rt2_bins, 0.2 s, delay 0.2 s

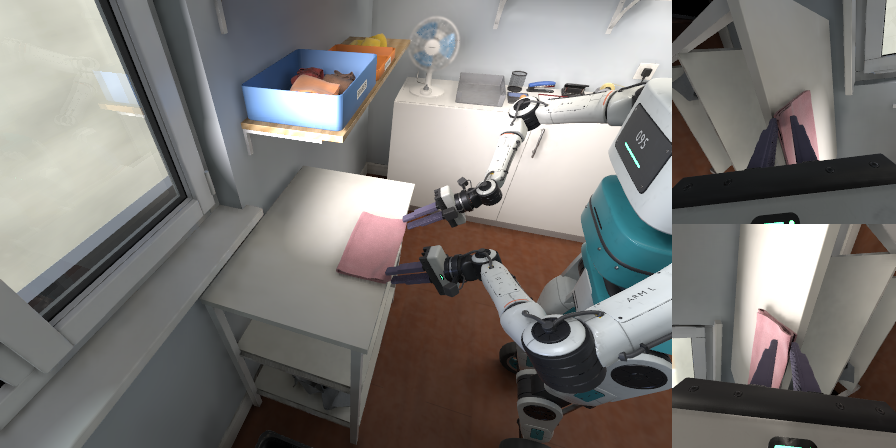R 563 -117 815, 82 13 -56, -55 -9 -83, 23. L 560 124 815, 82 -9 -56, 56 -6 83, 23. Base. Camera 485 739 1545, 28 -70 -66, -94 -35 -2

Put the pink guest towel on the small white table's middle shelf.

0 120 128 129 128 128 128 209 120 128 128 128 128 128 210 128 128 128
